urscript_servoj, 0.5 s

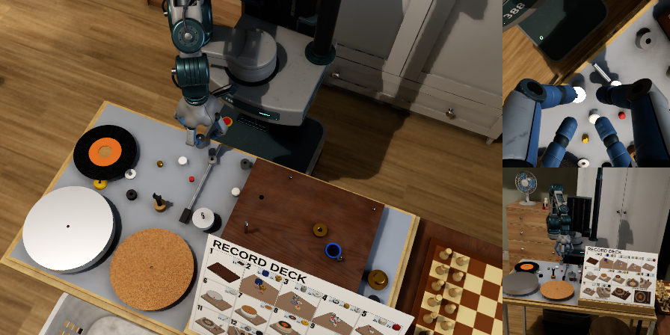R joints 78 -109 -2 137 0 45 27, 313 -30 868, 0 1 -100, 100 8 0, 42, tips 0 -31 158, 30 0 157, 0 30 157, -30 0 157. Torso joints 530. Base. Camera 907 370 2053, -41 -18 -89, -42 91 1
servoj([1.3666, -1.9024, -0.0390, 2.3863, -0.0064, 0.7887, 0.4632])
rq_move(189)
set_thumb([0.000, -0.031, 0.158])
set_index([0.030, 0.000, 0.157])
set_middle([0.000, 0.030, 0.157])
set_ring([-0.030, 0.000, 0.157])
set_torso([0.530])
set_base([0.000, 0.000, 0.0000])

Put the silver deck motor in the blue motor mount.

servoj([1.3876, -1.8840, -0.0256, 2.4331, -0.0007, 0.7329, 0.4208])
set_thumb([0.000, -0.030, 0.158])
set_index([0.031, 0.000, 0.157])
set_ring([-0.031, 0.000, 0.157])
set_base([0.000, 0.000, 0.0001])
